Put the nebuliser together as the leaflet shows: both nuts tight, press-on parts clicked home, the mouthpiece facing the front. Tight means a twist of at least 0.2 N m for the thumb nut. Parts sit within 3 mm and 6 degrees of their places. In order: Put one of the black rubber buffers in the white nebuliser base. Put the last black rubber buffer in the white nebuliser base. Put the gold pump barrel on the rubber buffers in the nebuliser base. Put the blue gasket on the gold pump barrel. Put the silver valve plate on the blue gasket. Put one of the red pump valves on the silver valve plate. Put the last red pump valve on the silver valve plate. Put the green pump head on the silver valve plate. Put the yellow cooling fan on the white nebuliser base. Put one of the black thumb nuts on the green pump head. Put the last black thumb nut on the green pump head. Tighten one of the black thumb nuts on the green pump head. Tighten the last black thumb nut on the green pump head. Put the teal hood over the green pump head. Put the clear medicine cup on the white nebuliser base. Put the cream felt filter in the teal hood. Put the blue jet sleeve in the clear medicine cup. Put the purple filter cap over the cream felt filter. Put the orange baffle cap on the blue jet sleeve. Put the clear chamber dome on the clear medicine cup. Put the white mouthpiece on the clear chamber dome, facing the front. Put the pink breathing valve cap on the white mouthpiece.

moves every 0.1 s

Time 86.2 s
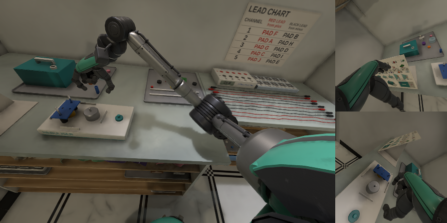C542 R446564340496600506400496498041t515508617i515584617m506543574r490541566l479539560e540559316 L373503298500600500550500413096t515512623i521394624m504394625r487393622l472396602e384507211 E469533

R563512529498500499500
R564512529
R564511529498499498500
R564511529
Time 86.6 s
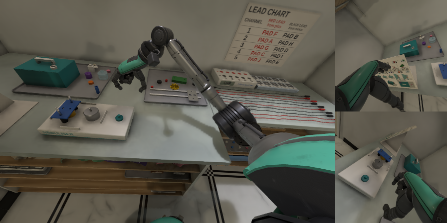C542 R472569352497600504400497498041t515508617i515584617m506543574r490541566l479539560e559561315 L373503298500600500550500413096t515512623i521394624m504394625r487393622l472396602e385507211 E469533

R563510529498500499500
R563511529498500499500
R562510529
R562510529499500498500
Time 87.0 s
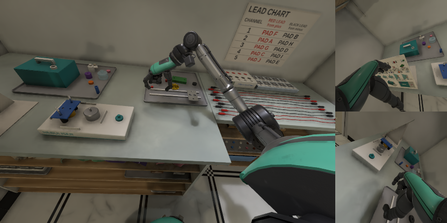C542 R498573365497600502400497498041t515508617i515584617m506543574r490541566l479539560e574560311 L373503298500600500550500413096t515512623i521394624m504394625r487393622l472396602e385507211 E469533

R563510528499500499500
R563510528499499499500
R562510528499499499500
R558509527499500499500
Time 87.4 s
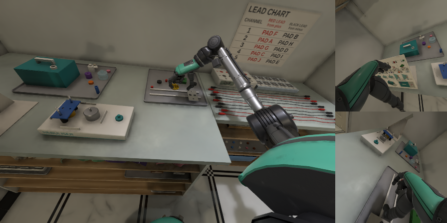C542 R524578377498600501400499497041t515508617i515584617m506543574r490541566l479539560e582557309 L373503298500600500550500413096t515512623i521394624m504394625r487393622l472396602e384507211 E469533

R551508524
R539505518
R526504512500500499500
R512502505
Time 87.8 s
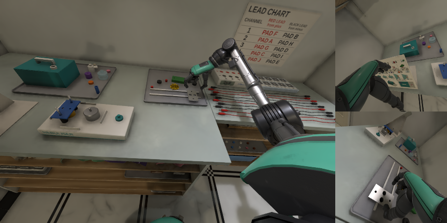C542 R541581384499600500400499498041t515508617i515584617m506543574r490541566l479539560e582553311 L373503298500600500550500413096t515512623i521394624m504394625r487393622l472396602e384507211 E469533

R503500501
hold
hold
R500500500i500501501
Rt500497502i499504503
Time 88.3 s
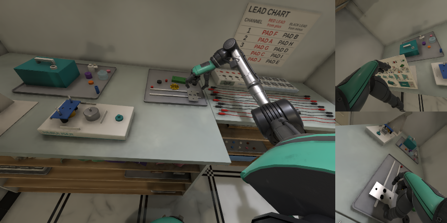C542 R542581385500600500400500498041t515508617i515585618m506543574r490541566l479539560e582552311 L373503298500600500550500413096t515512623i521394624m504394625r487393622l472396602e385507211 E469533

Rt502491506i499511507
Rt500485507i500517506
Rt496484504i501515503
Rt499490501i501506501
